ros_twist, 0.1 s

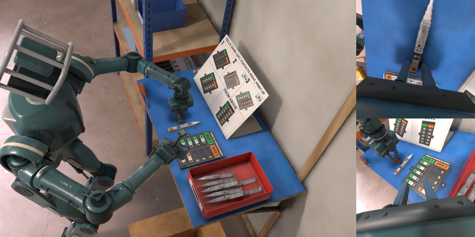R 543 74 133, 20 73 -66, 96 -26 0, 36. L 502 310 23, 1 0 -100, 85 53 0, 29. Base. Camera 614 -767 1378, -7 61 -79, 98 18 6

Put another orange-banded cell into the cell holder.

right_twist: {linear: {x: 0.000, y: 0.000, z: 0.000}, angular: {x: 0.00, y: 0.00, z: 0.00}}
right_gripper: {position: 0.036}
left_twist: {linear: {x: -0.007, y: -0.014, z: -0.010}, angular: {x: 0.00, y: 0.00, z: 0.00}}
left_gripper: {position: 0.029}
cmd_vel: {linear: {x: 0.000, y: 0.000}, angular: {z: 0.00}}
